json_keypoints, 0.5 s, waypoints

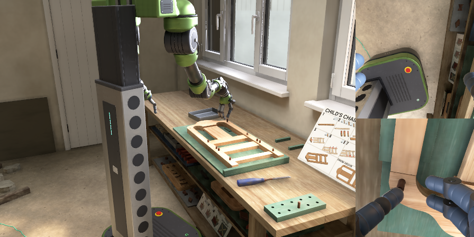R 671 70 74, -1 0 -100, -100 4 1, 24, tips 0 -21 145, 12 20 147, -12 20 146. L 276 401 114, -1 0 -100, 94 -35 -1, 111, tips 0 65 146, 12 -63 147, -12 -63 147. Base. Camera -853 -1361 774, 59 74 -32, 78 -63 -3
{"right": {"points": [672.1, 69.6, 194.4, 693.5, 69.0, 74.3, 649.5, 70.9, 74.5], "thumb": [0.0, -21.2, 145.3], "index": [11.5, 20.3, 146.7], "middle": [-11.5, 19.8, 146.3]}, "left": {"points": [276.5, 400.7, 234.0, 337.2, 378.0, 113.6, 214.7, 424.2, 114.4], "thumb": [0.0, 64.9, 145.6], "index": [11.5, -63.1, 146.7], "middle": [-11.5, -63.2, 146.8]}, "base": [0.0, 0.0, 0.000]}

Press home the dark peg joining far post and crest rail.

{"right": {"points": [668.0, 71.9, 190.1, 690.0, 70.9, 70.1, 646.0, 72.9, 70.1], "thumb": [0.0, -20.9, 145.5], "index": [11.5, 20.3, 146.8], "middle": [-11.5, 20.0, 146.2]}, "left": {"points": [276.8, 400.6, 233.9, 337.5, 378.0, 113.5, 214.9, 424.3, 114.3], "thumb": [0.0, 64.9, 145.7], "index": [11.5, -63.3, 147.0], "middle": [-11.5, -62.9, 146.5]}, "base": [0.1, -0.2, 0.000]}
